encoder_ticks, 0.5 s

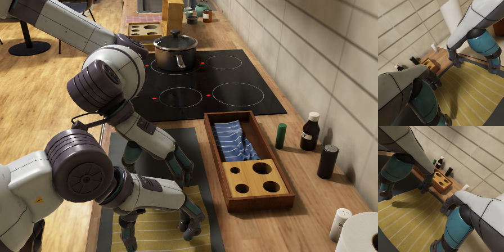R joints 56 50 -46 109 56 -65 10, 681 -192 952, 0 0 -100, 82 58 0, 86, tips 21 5 153, 30 111 155, 6 111 154. L joints 67 24 -69 113 22 -99 75, 629 -55 954, 0 0 -100, -100 -9 0, 86, tips 21 -5 153, 30 -111 155, 6 -111 154. Torso joints 529. Base. Camera 840 -619 1483, -19 82 -53, 97 23 0
2680,2615,1527,3293,2687,1313,2166,86,21,5,153,30,111,155,6,111,154,2815,2315,1265,3339,2294,919,2906,86,21,-5,153,30,-111,155,6,-111,154,529,0,0,2048

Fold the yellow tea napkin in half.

2669,2614,1524,3286,2678,1327,2163,86,21,4,153,30,111,155,6,111,154,2804,2315,1258,3331,2281,934,2908,86,21,-5,153,30,-110,155,6,-110,154,529,0,0,2048
